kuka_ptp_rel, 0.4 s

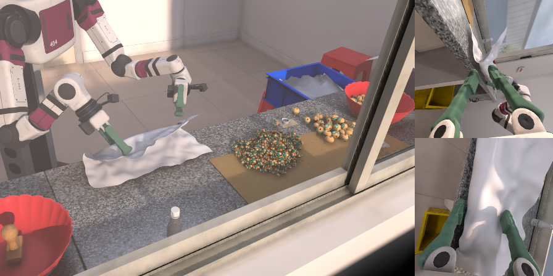R joints 10 27 135 25 -101 -30, 455 -311 790, 62 4 -78, 63 -63 46, 72. L joints 32 -3 81 77 -68 27, 550 -52 796, 26 -96 -7, 6 -5 100, 19. Torso joints 595. Camera 845 -1125 1433, -15 82 -56, 97 23 8

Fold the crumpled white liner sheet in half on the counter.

R: PTP_REL {A1 -0.33, A2 1.56, A3 -0.52, A4 1.56, A5 1.47, A6 1.08}
L: PTP_REL {A1 -0.05, A2 3.71, A3 2.15, A4 2.87, A5 -0.96, A6 2.10}
